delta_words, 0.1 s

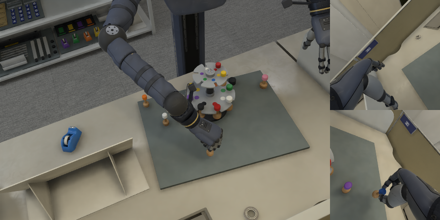R 60 935 602, 0 100 0, 93 0 -35, 6, tips 14 30 124, 16 59 126, 7 44 68, -10 40 60, -21 39 55. L 405 743 783, 0 100 0, -21 0 98, 96, tips 15 12 123, 21 -106 124, 4 -106 125, -13 -107 122, -28 -104 102. Camera 1045, -8 77 63, 99 10 0

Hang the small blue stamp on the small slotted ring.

R right 12 up 30 away 40 ccw 7 close 6t501515496i503485494m500500497r500501497l500501498 L right 0 tipaway 0
